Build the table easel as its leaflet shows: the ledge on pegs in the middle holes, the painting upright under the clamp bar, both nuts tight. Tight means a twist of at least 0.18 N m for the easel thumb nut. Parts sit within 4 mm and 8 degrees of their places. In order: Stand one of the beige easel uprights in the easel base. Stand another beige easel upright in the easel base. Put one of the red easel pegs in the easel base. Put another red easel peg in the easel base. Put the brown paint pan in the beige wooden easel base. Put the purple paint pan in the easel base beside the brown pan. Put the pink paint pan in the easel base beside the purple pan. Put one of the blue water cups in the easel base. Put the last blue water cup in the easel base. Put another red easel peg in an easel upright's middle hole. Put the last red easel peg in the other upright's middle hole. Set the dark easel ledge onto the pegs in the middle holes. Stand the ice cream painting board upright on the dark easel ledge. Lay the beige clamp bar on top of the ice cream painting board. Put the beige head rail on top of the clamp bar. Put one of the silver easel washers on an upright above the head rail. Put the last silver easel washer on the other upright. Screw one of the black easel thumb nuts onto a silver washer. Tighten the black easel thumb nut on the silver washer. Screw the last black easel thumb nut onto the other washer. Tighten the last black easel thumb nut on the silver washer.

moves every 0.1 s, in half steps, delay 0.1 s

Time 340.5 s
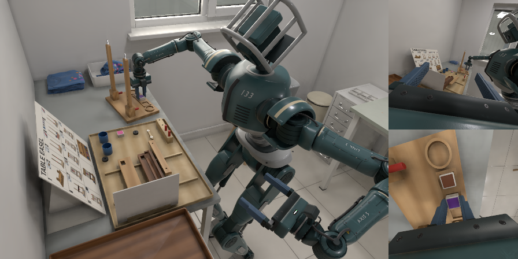C538 R436710589500600501579499561029e506634611 L548644376426487566567500574110e645636385

R500504500
R500506500
R498506500
R500506500
R500504500
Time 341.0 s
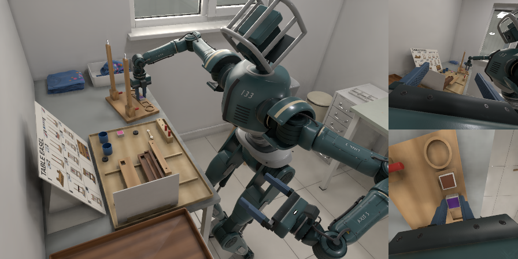C538 R436711589500600501579499561029e505634611 L548644376426487566567500574110e645636385

R500504500
hold
hold
R500502502500500500514
R500502502500500500509
hold
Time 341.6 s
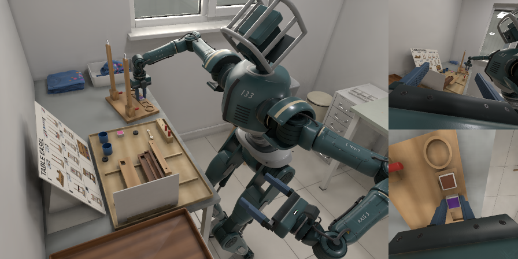C538 R436712589500600501579499561035e505634611 L548644376426487566567500574110e645636385

hold
hold
hold
R500480500
R502458498
R514442482
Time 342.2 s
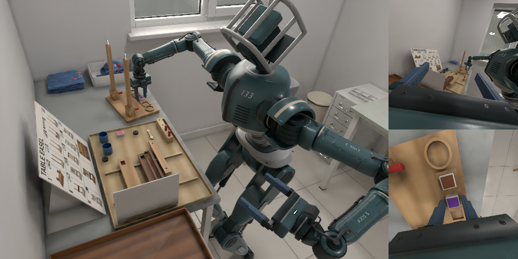C538 R436708589500600501580499561038e506634611 L548644376426487566567500574110e645636385

R530440464e528498512
R546458450
R554480442500500500504
R558492438
R558492434498500500497
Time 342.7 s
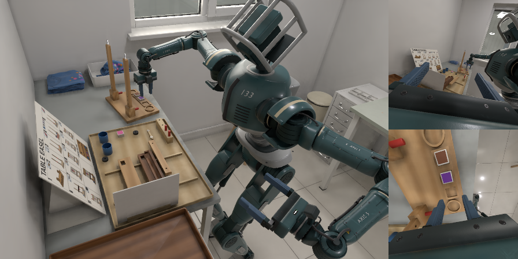C538 R448698576499600502580499561042e513632614 L548644376426487566567500574110e645636385

R560492432
R560492434
R560490436500500498500
R558490436e496508500
R544492428500504498500
